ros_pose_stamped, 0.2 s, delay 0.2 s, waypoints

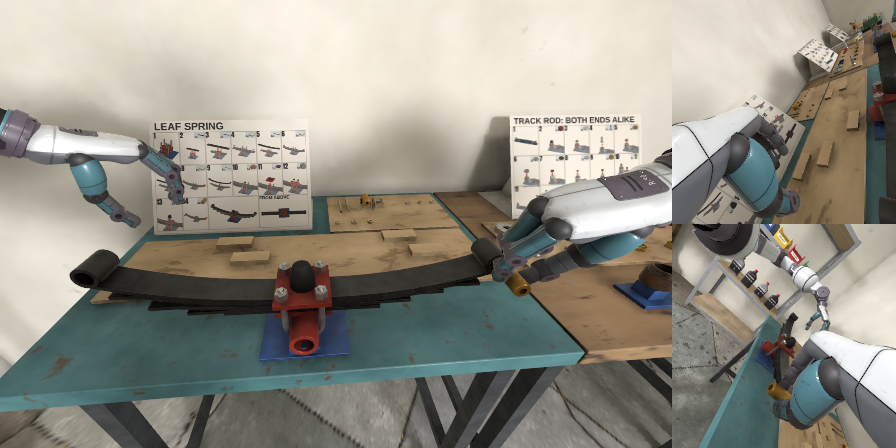R 516 -261 154, 27 23 -93, 5 97 26, 5, tips 22 40 153, 24 75 155, 9 56 79. L 719 298 169, 17 -20 -97, -63 73 -26, 57, tips 21 -19 153, 30 -97 155, 6 -96 155. Base. Head -4 31. Camera 272 -6 385, 85 -6 -52, -7 -100 0
right_pose: {position: {x: 0.5157, y: -0.2610, z: 0.1538}, orientation: {x: 0.042, y: 0.983, z: 0.125, w: 0.130}}
right_gripper: {position: 0.0053}
right_thumb: {thumb_x: 0.0220, thumb_y: 0.0399, thumb_z: 0.1530}
right_index: {index_x: 0.0237, index_y: 0.0751, index_z: 0.1547}
right_middle: {middle_x: 0.0087, middle_y: 0.0561, middle_z: 0.0787}
left_pose: {position: {x: 0.7185, y: 0.2980, z: 0.1694}, orientation: {x: -0.345, y: 0.929, z: -0.124, w: 0.046}}
left_gripper: {position: 0.0570}
left_thumb: {thumb_x: 0.0213, thumb_y: -0.0190, thumb_z: 0.1529}
left_index: {index_x: 0.0299, index_y: -0.0967, index_z: 0.1548}
left_middle: {middle_x: 0.0058, middle_y: -0.0961, middle_z: 0.1547}
base: {forward: 0.0000, left: 0.0000, turn_left: 0.000}
head: {pan: -0.070, tilt: 0.542}

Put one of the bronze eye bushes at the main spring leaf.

right_pose: {position: {x: 0.5193, y: -0.2613, z: 0.1543}, orientation: {x: 0.042, y: 0.983, z: 0.125, w: 0.130}}
right_gripper: {position: 0.0000}
right_thumb: {thumb_x: 0.0245, thumb_y: 0.0540, thumb_z: 0.1489}
right_index: {index_x: 0.0258, index_y: 0.0621, index_z: 0.1505}
left_pose: {position: {x: 0.7183, y: 0.2979, z: 0.1699}, orientation: {x: -0.345, y: 0.929, z: -0.124, w: 0.046}}
left_gripper: {position: 0.0567}
left_thumb: {thumb_x: 0.0213, thumb_y: -0.0193, thumb_z: 0.1528}
left_index: {index_x: 0.0298, index_y: -0.0976, index_z: 0.1545}
left_middle: {middle_x: 0.0058, middle_y: -0.0960, middle_z: 0.1547}
base: {forward: -0.0001, left: -0.0001, turn_left: 0.000}
